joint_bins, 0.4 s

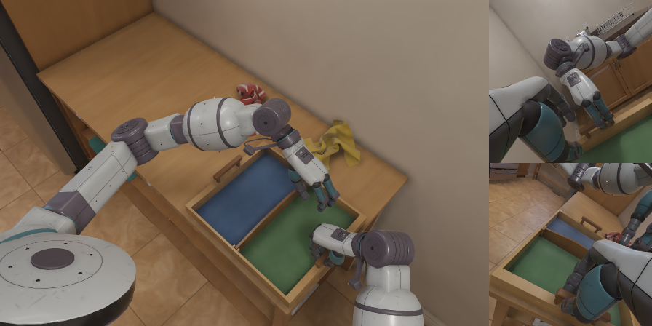R joints 87 50 -35 107 100 -89 -40, 673 -209 90, -2 3 -100, 5 100 3, 10, tips 22 40 153, 29 69 156, 6 71 155. L joints 110 27 -58 94 103 -66 -30, 739 -107 196, 1 -31 -95, 0 95 -31, 39, tips 22 -28 153, 30 -88 155, 6 -88 155. Torso joints 285. Base. Camera 227 -364 1114, 41 42 -81, 70 -71 -1

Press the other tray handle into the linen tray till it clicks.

128 128 128 128 128 128 128 0 128 128 128 128 128 128 128 128 128 125 132 133 130 132 129 125 85 128 128 128 128 128 128 128 128 128 128 128 128 128
